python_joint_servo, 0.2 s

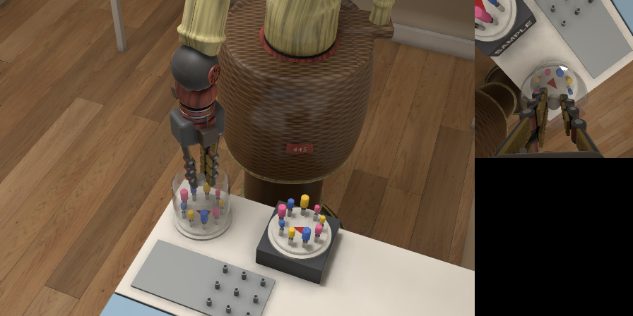R joints 35 2 44 113 0 21 -65, 349 -221 133, 0 0 -100, 50 -87 0, 20. Torso joints 282. Camera 1174 -181 1058, -69 3 -73, 3 100 1
arm.servo_j([0.610, 0.035, 0.765, 1.974, 0.005, 0.364, -1.137])
arm.gripper.move(0.020)
torso.move(0.282)

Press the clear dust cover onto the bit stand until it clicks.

arm.servo_j([0.610, 0.069, 0.791, 1.956, 0.006, 0.319, -1.136])
arm.gripper.move(0.000)
